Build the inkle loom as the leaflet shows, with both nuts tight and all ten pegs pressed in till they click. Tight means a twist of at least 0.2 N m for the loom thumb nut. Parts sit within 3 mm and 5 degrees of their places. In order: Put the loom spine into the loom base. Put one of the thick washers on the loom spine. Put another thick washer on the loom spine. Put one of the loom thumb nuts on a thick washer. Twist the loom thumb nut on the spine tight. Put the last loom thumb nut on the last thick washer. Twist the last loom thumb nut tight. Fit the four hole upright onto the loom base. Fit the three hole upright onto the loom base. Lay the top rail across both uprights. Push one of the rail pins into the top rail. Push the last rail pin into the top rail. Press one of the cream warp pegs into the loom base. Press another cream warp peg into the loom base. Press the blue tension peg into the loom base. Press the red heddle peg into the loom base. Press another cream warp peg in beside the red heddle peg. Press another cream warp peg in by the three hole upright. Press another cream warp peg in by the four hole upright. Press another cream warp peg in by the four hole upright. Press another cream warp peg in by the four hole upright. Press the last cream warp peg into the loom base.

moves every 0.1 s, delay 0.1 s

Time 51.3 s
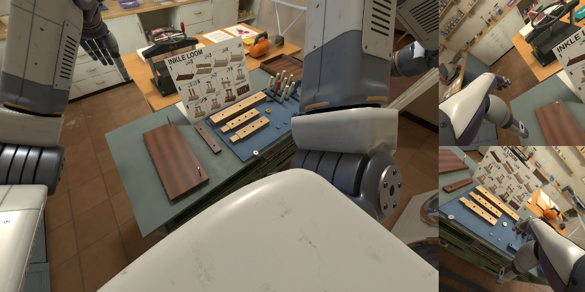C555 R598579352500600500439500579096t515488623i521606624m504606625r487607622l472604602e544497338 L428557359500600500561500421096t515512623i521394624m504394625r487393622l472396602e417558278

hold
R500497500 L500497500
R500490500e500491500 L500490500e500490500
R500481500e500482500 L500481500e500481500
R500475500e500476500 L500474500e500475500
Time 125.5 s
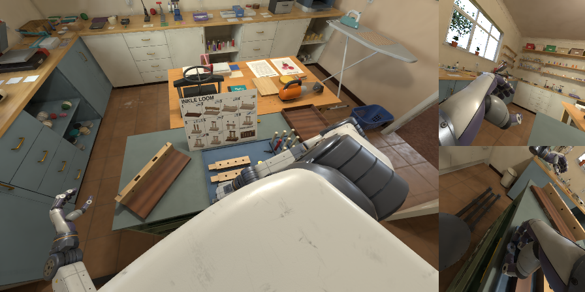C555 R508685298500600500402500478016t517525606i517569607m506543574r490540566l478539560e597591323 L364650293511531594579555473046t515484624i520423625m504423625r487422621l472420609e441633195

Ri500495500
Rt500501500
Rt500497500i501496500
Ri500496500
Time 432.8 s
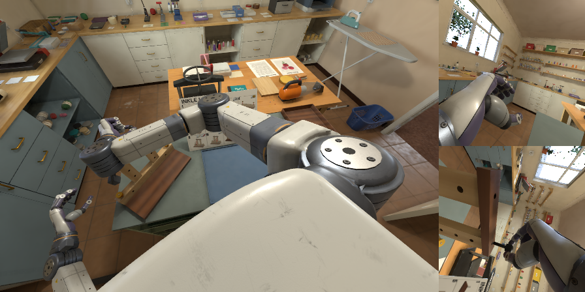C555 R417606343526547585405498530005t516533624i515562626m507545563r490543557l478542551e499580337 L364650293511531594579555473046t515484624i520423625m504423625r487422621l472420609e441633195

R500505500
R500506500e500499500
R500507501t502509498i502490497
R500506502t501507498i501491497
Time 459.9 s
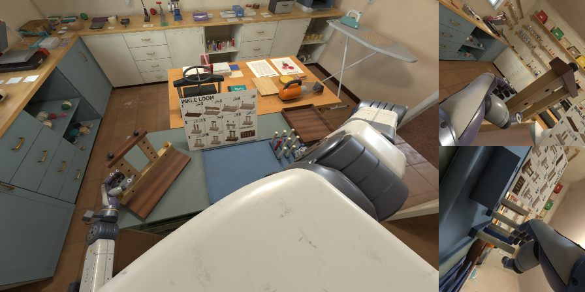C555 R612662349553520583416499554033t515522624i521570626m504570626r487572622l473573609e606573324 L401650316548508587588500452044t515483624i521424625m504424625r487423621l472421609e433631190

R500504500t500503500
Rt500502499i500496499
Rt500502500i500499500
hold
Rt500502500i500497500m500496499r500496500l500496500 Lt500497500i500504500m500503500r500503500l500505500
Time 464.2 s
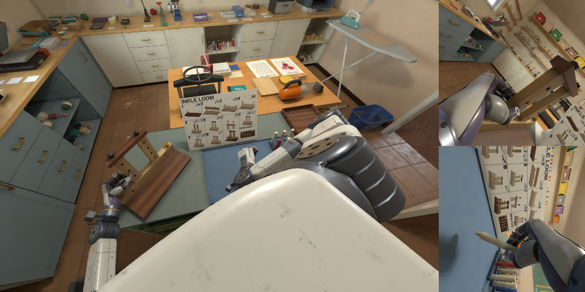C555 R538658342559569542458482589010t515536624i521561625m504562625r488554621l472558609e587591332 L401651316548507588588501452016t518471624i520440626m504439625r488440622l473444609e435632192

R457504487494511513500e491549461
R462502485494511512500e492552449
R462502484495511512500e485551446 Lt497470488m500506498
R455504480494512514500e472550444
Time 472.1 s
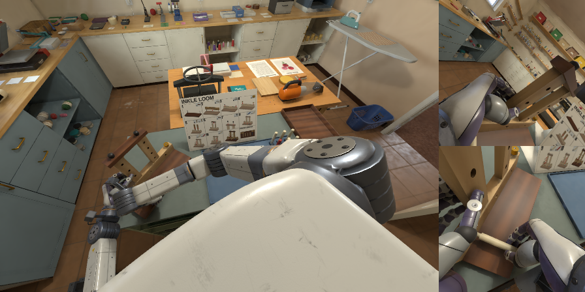C555 R420673295460590482547537580010t516535624i522560625m505561625r488554621l472558609e502611314 L401651316548507588588501452016t514471624i520440625m504439625r488440621l474444609e435632192

R497500502t502517494
R496501502r500499500
R495501503t502516494i499490496
R495501503m500494497
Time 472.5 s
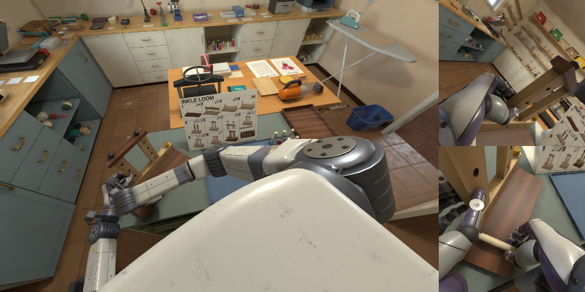C555 R419674295460590481546537580010t516535624i522560625m505561625r488555621l472558609e502611314 L401651316548507588588501452016t514471624i520440625m504439625r488440621l474444609e435632192

R495500503t502515494r500501500
R496500503t503516494 Lt497471489r500506497l501502499
Rt504518493i499489496
Rt504521492i499488496m500493497r500499499
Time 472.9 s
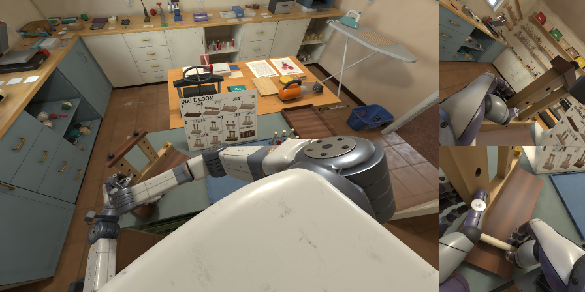C555 R418674295461590481547537580010t515535624i521560625m504561625r487554621l472558609e501611313 L401651316548507588588501452016t514471624i520440626m504439626r488440622l474444609e434632192

Rt504522492i499487496r500498499
R497500502i499486495
R500500500
R502500500t504520492i499487495
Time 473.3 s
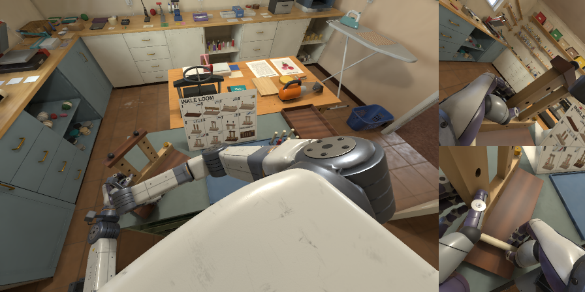C555 R418674295461590481547537580010t514536624i521560625m504561625r487554621l472558609e501611313 L401651316548507588588501452016t514471624i520440626m504439626r487439621l474444609e435632192

R503501500
Rt503519493r501500500
Rt503518493m500494497
Ri500487495
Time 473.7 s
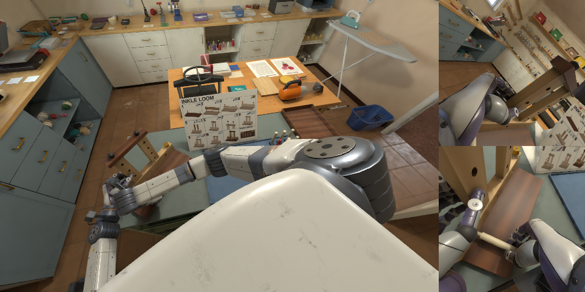C555 R420674295460590481546537580010t516536624i521560625m504561625r487553620l472558609e502611314 L401651316548507588588501452016t514471624i520440625m504439625r487440621l474444609e435632192

Ri500488496 Lt498471489m501505498r500505498l500501499
hold
hold
R500500501501499501500
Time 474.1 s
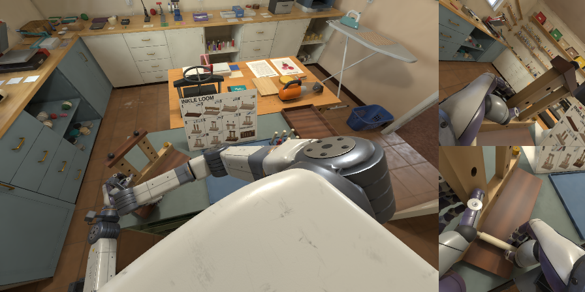C555 R420674295460590481546537580010t516535624i521560625m504561624r488553620l472558609e502611314 L401651316548507588588501452016t514471624i520440625m504439625r487440621l474444609e435632192

R500500500502498503500
Rt501518493m501494498r500501500
hold
hold
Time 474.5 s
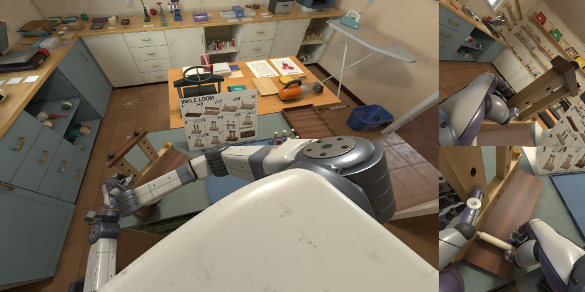C555 R420674295458589482544537582010t516536624i521561625m504561624r488553620l472558609e503612314 L401651316548507588588501452016t515471624i520440625m504439625r487440621l473443608e435632192

hold
R498500501
R497500502t501517494
R496500503
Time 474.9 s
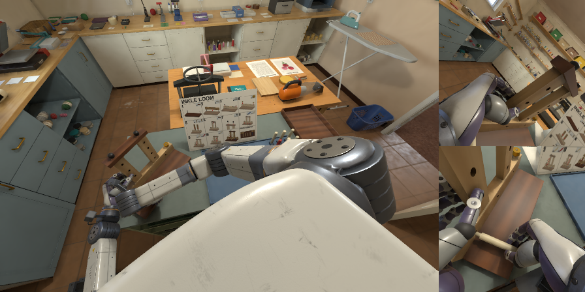C555 R420674295458589482544537582010t516536624i522561625m504561625r488554620l472558609e503612314 L401651316548507588588501452016t515471624i520440625m504439625r487440621l473443608e435632192

R496501503
R497501503
R497500503
hold
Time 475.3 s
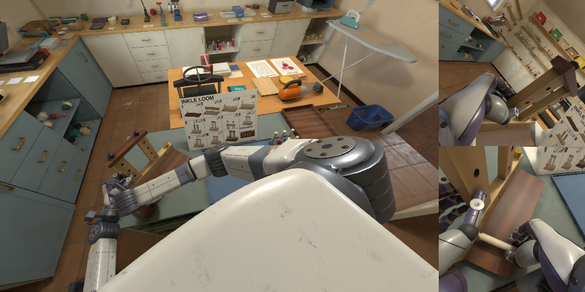C555 R419674295459589482544537582010t515535624i521560625m504561625r488554620l472558609e503611314 L401651316548507588588501452016t515471624i520440626m504439625r487439621l473443608e435632192

Lt498472489m500506497l500501500
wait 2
R497501503
R498502503t503517494r500501501
R498502503
R498502503
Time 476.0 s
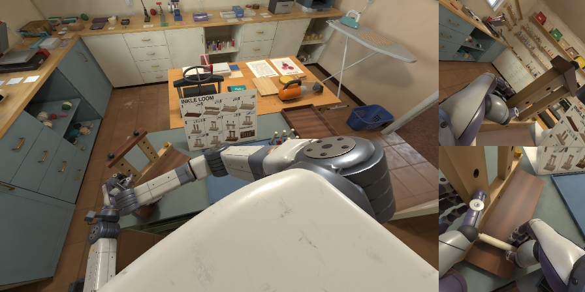C555 R419674296459589482544537582010t515535624i521560625m504561625r488555621l472558609e502611314 L401651316548507588588501452016t515471624i520440626m504439625r487439621l473443609e435632192

R498502503r500499500
R498503503
R498503502
R498503502
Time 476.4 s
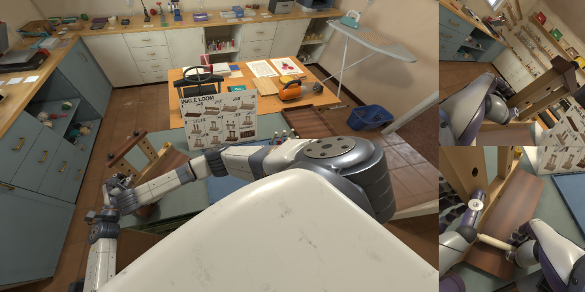C555 R419675296458589482544537582010t515535624i521560625m504561625r488555621l472558609e503612314 L401651316548507588588501452016t515471624i520440626m504439625r487439621l473443609e435632192

hold
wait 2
R498499502t504516494i499489496m500494497
R499498502
R499497502
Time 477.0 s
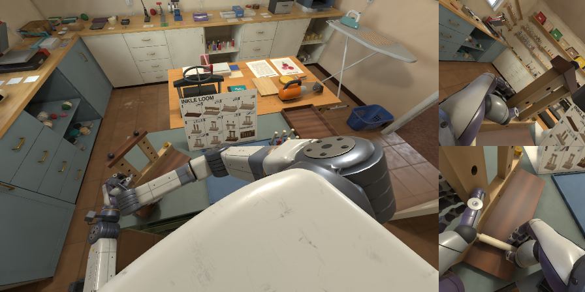C555 R419675296458589482544537582010t515535624i521560625m504561625r488555621l472558609e503612314 L401651316548507588588501452016t515471624i520440626m504439625r487439621l473443609e435632192

R499498502t504518493
R499498502
R499499503t504520493i499488496
hold
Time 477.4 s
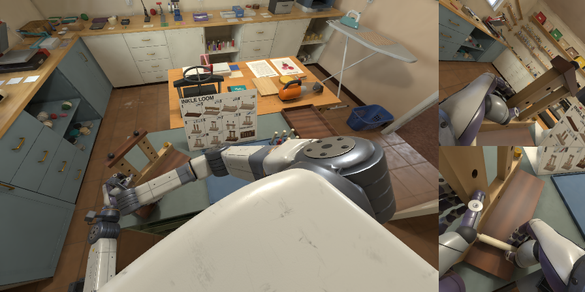C555 R419674296458589482544537582010t515535624i521560625m504561625r488554621l472558609e503612314 L401651316548507588588501452016t515471624i520440626m504439625r487439621l473443609e435632192

R499501502m500493497
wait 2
R499500501t504518494m501494498
R500500500
R500501499
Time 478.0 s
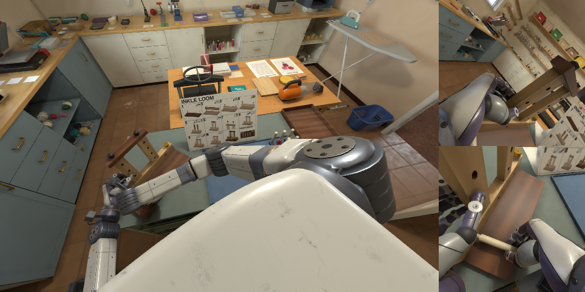C555 R419674296458589482544537582010t515535624i521560625m504561625r488554621l472558609e503612314 L401651316548507588588501452016t515471624i520440626m504439625r487439621l473443609e435632192

Rt504517494i500489496
Rt503516494
Rt503515494m500495498
R500500500i499490496r500501500
hold
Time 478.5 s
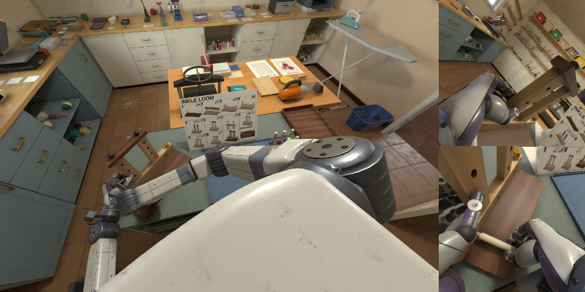C555 R420674295458589482544537582010t516535624i522560625m505561625r488554621l472558609e503612314 L401651316548507588588501452016t515471624i520440626m504439625r487439621l473443609e435632192

Rt502517494i499489496
R499501502t502519493i499487495m500494497r500499500
Rt502520492i499486495
R498501502m500493497
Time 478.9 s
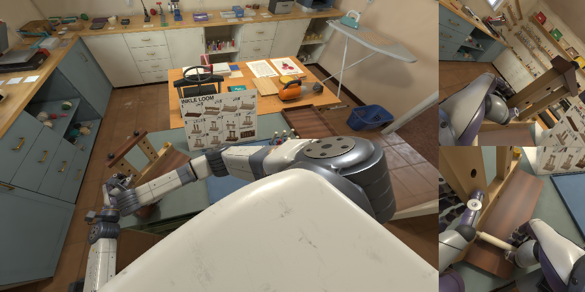C555 R420674295458589482544537582010t517535624i522560625m504561625r488554621l472558609e504612314 L401651316548507588588501452016t515471624i520440626m504439625r487439621l473443609e435632192

R497501502t502521492
R497501502
R496500502
R496500502
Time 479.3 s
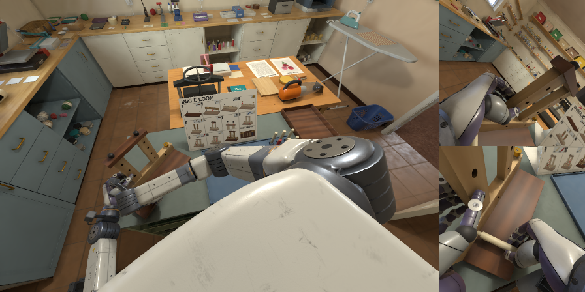C555 R419674296458589482544537582010t516536624i521560625m504560625r488553621l472558609e503612314 L401651316548507588588501452016t515471624i520440626m504439625r487439621l473443609e435632192

hold
Rt502520493m500494498
hold
Lt499472490m499506498r501505498
Rt502518493
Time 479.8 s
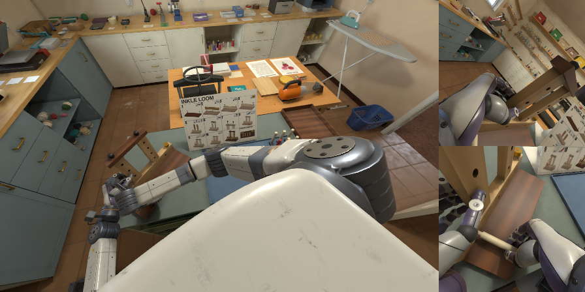C555 R419674296459589482544537582010t516536624i521560625m504561625r488553621l472558609e503612314 L401651316548507588588501452016t515471624i520440626m504439625r487439621l473443609e435632192

R498501502500499500500
R499501501500498500500t502517494i499487496
R499501501500497500500i499488496m501495498
R499501501500496500500
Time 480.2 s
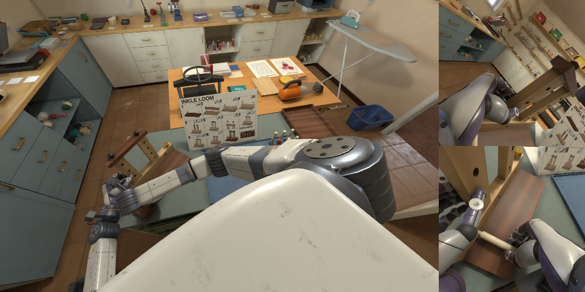C555 R419674295459589481543537582010t516535624i521561625m504560625r488553621l472558609e503612314 L401651316548507588588501452016t515471624i520440626m503439625r487439621l473443609e435632192

R499501501500496500500t501516495
R498501501500496500500
R498501501500496500500
R499501501500497500500
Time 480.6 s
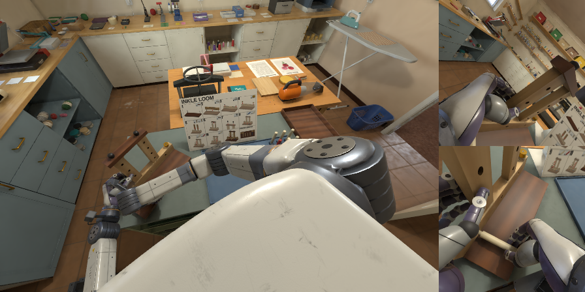C555 R419674295460589479539537585010t516535624i521561625m504560625r488553621l472558609e504611315 L401651316548507588588501452016t515471625i520440626m503439625r487439621l473443609e435632192

Rt500515495r500501500
Rt500514495i500488496
Ri500489496m500496498
hold
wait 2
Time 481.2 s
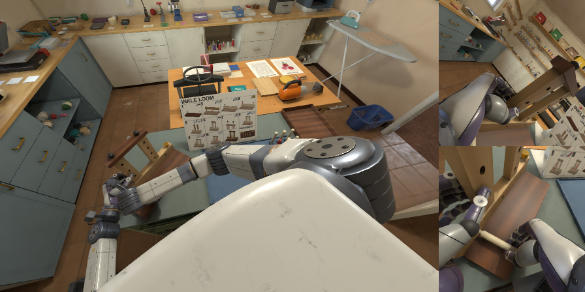C555 R419674295460589479537537585010t516535624i522561625m504560625r488553621l472558609e504611315 L401651316548507588588501452016t515471625i520440626m503439625r487439621l473443609e435632192

R498501501
R497500501
R497500501500501500500t499515494i499488496
R497500501500502500500
hold
R498500501500501501500t500516494i499487496m500495498
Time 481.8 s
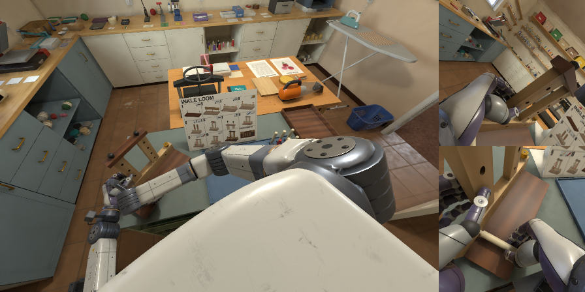C555 R419674295460589479538537585010t516535624i521561625m504560625r488553621l472558609e503611315 L401651316548507588588501452016t515471625i520440626m503439625r487439621l473443609e435632192

R498500501500502501500t500518494
Rt500518493i499486495
R497500501
Rt500517494
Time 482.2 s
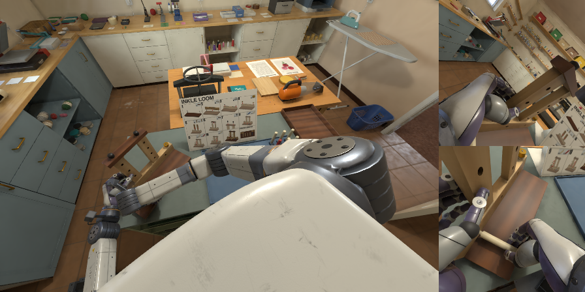C555 R419674295459589480540537584010t516535624i521561626m504560625r488554621l472558609e503612314 L401651316548507588588501452016t515471625i520440626m503439625r487439621l473443609e435632192

hold
hold
R498501502
R496501503t499516494i500487495
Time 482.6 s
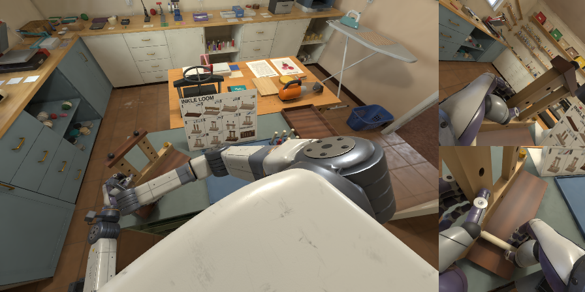C555 R418674295459589480540537584010t516535624i521561626m504560625r488554621l472558609e503612314 L401651316548507588588501452016t515471625i520440626m503439625r487439621l473443609e435632192

R495501503 Lr500504498l499501500
R494500503
hold
hold
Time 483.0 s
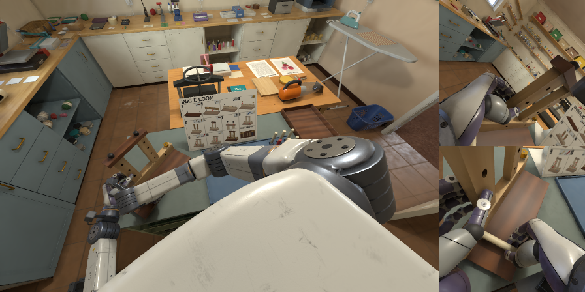C555 R417674296459589480540537584010t515535624i521561625m504560625r488554621l472558609e502611314 L401651316548507588588501452016t515471625i520440626m503439625r487439621l473443609e435632192

hold
Rt500509497i499494498m500497499
Rt499500500i500499500m500499500 Lr500503499l499502500
Rt500498500i500502500m500502500r500502500l500502500
Rt500496500i501504500m500504500r500504500l500505500
Rt500493500i500506500m500507500r499514501l501508500
Ri500505500m500506500r500514501l500508500
Ri499504499r500512501l500507500
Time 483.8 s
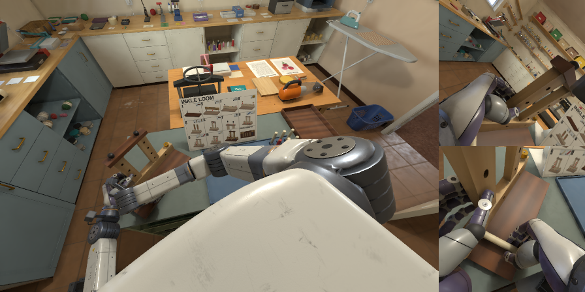C555 R417674296459589480540537584019t515531624i522566626m504565625r487558620l472562609e502611314 L401651316548507588588501452016t515471625i520440626m503439625r487439621l473443609e435632192

Ri499501499m501500500r501508500
R503501500i500499500m500499500r500501500
R509501497r500498500
R515501493m500499500 Lt497472489l500502499
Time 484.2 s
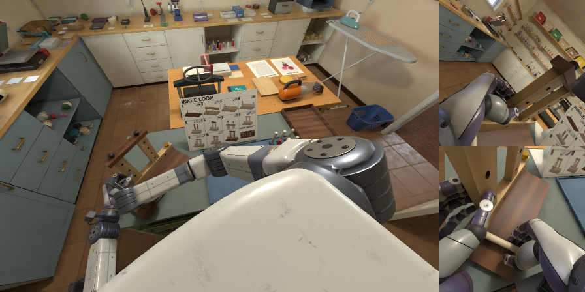C555 R417674296459589480540537584026t515527624i521569625m504568625r488571621l472569609e502611314 L401651316548507588588501452016t515471625i520440626m503439625r487439621l473443609e435632192

R520501490i500499500
R517500488
R510499487
R501497487
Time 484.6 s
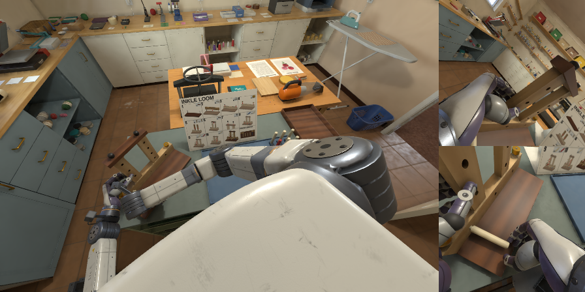C555 R424674292459589480540537584025t515527624i521567625m504567625r488568621l472569609e507614315 L401651316548507588588501452016t515471624i520440626m503439625r487439621l473443609e435632192

R496497489e492499496
R495499493
hold
R499500500
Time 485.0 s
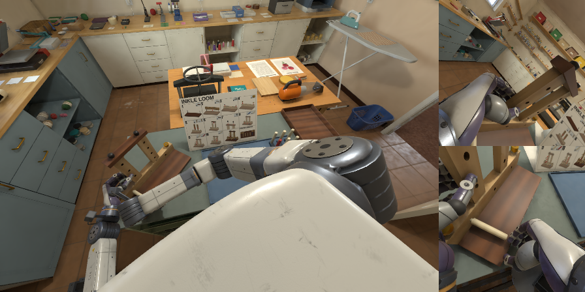C555 R424673288459589480540537584025t515527624i521567625m504567625r488568621l472569609e506614313 L401651316548507588588501452016t515471624i520440626m503439625r487439621l473443609e435632192

hold
hold
R499501503 L501509499
R498501505
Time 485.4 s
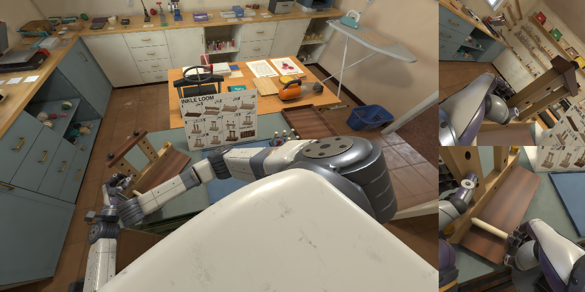C555 R424673287459589480540537584025t515527624i521567625m504567625r488568621l472569609e506614313 L401651316548507588588501452016t515471624i520440626m503439625r487439621l473443609e435632192

R496501506 L501510499
R494499505 L502510499
R492498504
R490497505500500500500 L503510499
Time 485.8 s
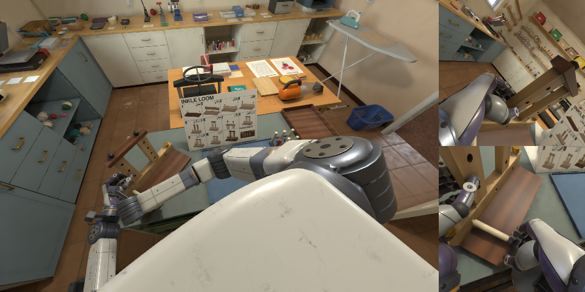C555 R423673289459589480540537584025t515527624i521566625m504567625r488568621l472569609e505613313 L401651316548507588588501452016t515471624i520440626m503439625r487439621l473443609e435632192

R489498506 L503510499
R489498506 L503510498
R491498506i502502501
Lt497473490m501507497r501503499l501504499
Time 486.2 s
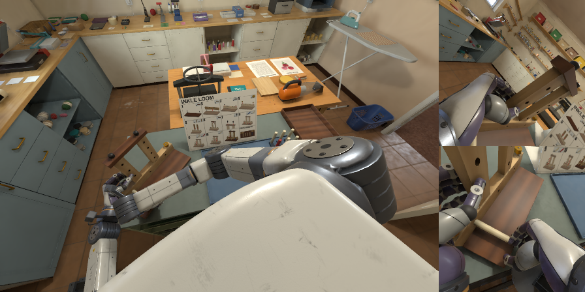C555 R421672289460589480541537584024t515527624i519565625m504567625r488568621l472569609e503613313 L401651316548507588588502452016t515470624i520439626m503438625r486438621l473442609e435632192

Ri503503501 Lt504469487i500519493m502508496l500502500
R493499505i504503501
hold
R496499504
R500499502 L501509500t502471488
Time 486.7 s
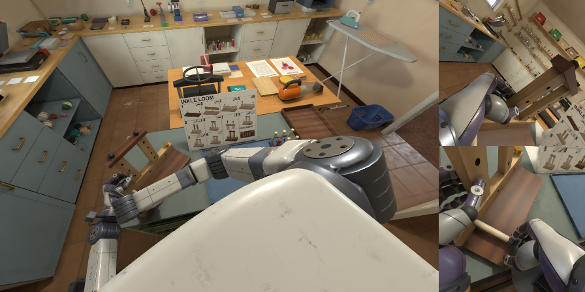C555 R421672289460590480541537583024t515527624i519566625m504567625r488568621l472569609e503613313 L401651316547508588588502452016t516469624i520438626m505438625r487438621l474442610e435632192

R508498500501499501500i504503501 L500509500
R519498500501498500500
R534497507502497497500i502502500e523500518 L500508500
R546495520503495494500i499499499e531496528
